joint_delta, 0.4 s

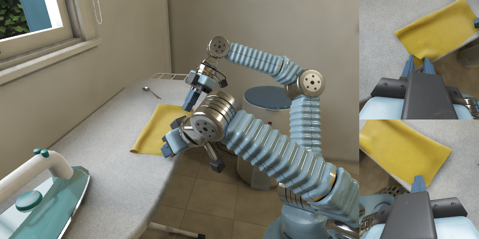R joints -13 -29 -35 84 -15 80 -37, 288 -537 899, 58 4 -82, 6 -100 0, 0. L joints -49 59 26 25 -15 75 -24, 446 -346 901, 10 -69 -72, -99 -14 0, 28. Torso joints 237. Camera 663 128 1279, -40 -78 -49, -88 48 -4

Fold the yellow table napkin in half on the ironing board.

R506500515449500554496501
